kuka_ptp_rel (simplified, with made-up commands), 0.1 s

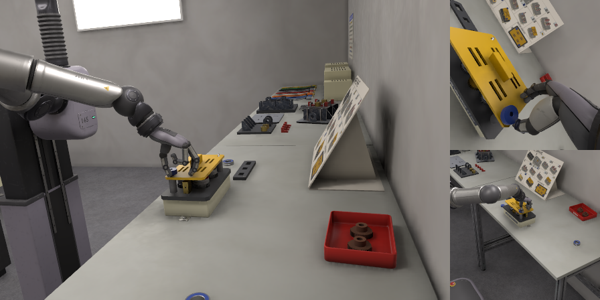R joints 138 61 30 117 -106 -38 48, 503 -205 112, 0 0 -100, 98 22 0, 38, tips 5 16 103, 20 67 105, 5 67 105, -8 34 55. Torso joints 778. Base. Camera 856 -994 380, -28 93 -25, 96 27 -8

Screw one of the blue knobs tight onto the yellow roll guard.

PTP_REL {A1 1.19, A2 1.59, A3 -0.90, A4 1.49, A5 -0.27, A6 -0.29, A7 -1.25}
GRIP(47.2)
SET_thumb({thumb_x 1.7, thumb_y -0.3, thumb_z -0.3})
